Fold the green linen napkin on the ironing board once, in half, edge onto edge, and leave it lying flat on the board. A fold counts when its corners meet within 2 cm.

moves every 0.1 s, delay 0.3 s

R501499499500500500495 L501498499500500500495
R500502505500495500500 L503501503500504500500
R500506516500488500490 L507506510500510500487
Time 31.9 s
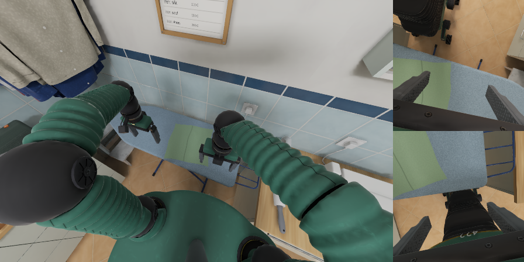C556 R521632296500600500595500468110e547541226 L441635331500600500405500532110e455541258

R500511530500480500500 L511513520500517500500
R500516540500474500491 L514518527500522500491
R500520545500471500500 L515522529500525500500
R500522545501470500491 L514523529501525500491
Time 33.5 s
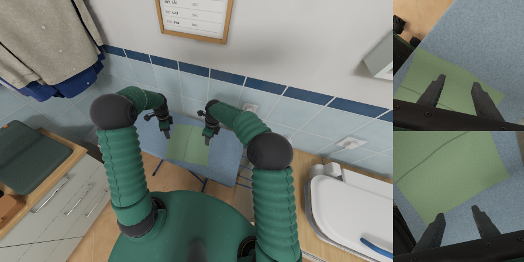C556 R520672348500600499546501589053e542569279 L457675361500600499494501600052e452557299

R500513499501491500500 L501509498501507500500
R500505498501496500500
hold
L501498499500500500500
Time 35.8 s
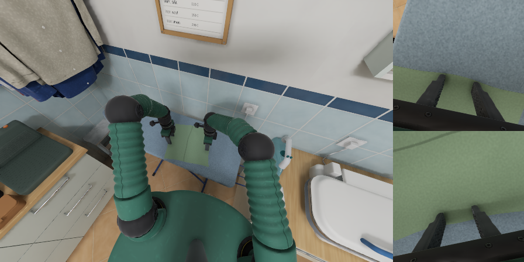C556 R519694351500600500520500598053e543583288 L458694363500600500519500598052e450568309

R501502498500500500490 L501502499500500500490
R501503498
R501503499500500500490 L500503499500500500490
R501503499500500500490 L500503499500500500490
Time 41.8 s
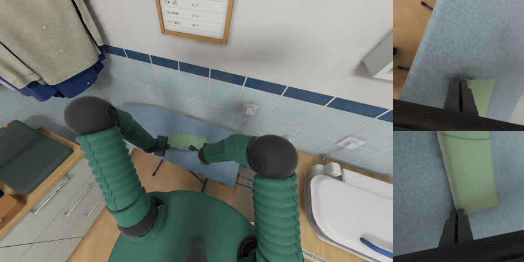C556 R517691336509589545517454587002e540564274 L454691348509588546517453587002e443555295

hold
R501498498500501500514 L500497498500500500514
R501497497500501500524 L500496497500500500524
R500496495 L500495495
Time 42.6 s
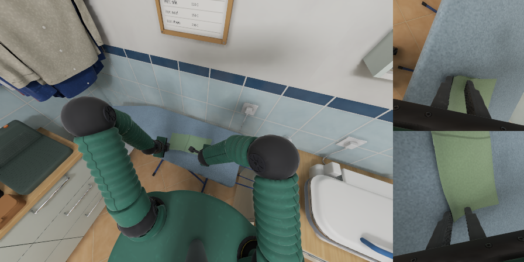C556 R517690335509588546518453587033e540564274 L454690347510588546517453587032e442555294

R501472488490500502510 L497471489489500502510
R503465490488500503500 L495464492488500502500
R504461494487500503506 L495461496487500503506
R504464497487500502500 L496463500488500502500
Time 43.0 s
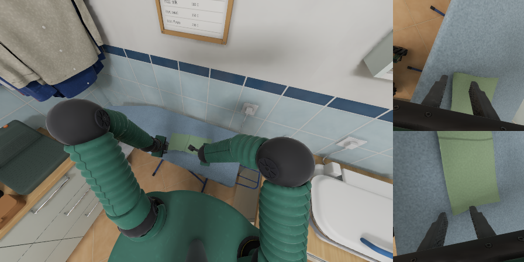C556 R516684330508592538518461590051e542560270 L453684343508592538518462590050e444551287

R504471500490500502500 L498470502491500501500
R503483501494500502500 L499482501495500501500
R501493499
R500498498 L500498499499500500500
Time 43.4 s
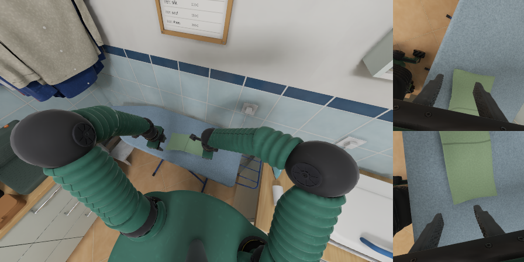C556 R517670329505597522519477595060e553556266 L451670342504597522519477596060e444545275

hold
hold
L501498499
hold
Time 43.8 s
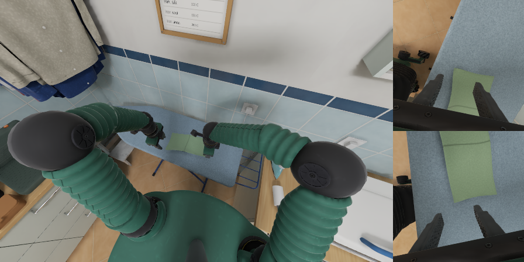C556 R517667329504598519519481596060e556556265 L450667342504598519519481596060e445545274

hold
hold
hold
hold
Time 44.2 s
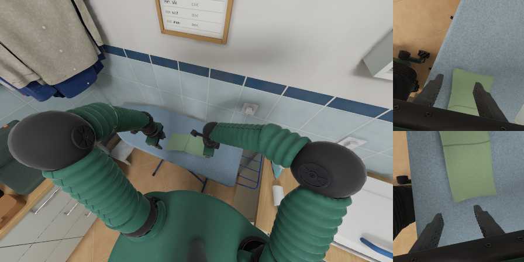C556 R518667329504598519519481596060e556556265 L451667342504598519519481596060e445545274

hold
hold
hold
hold
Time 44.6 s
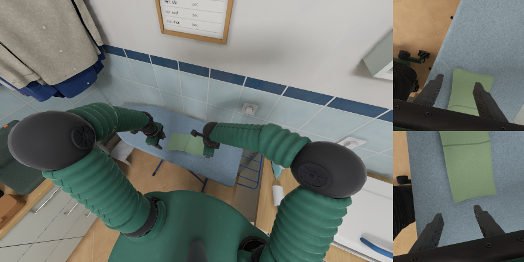C556 R518667329504598519519481596060e556556265 L451667342504598519519481596060e445545274

done
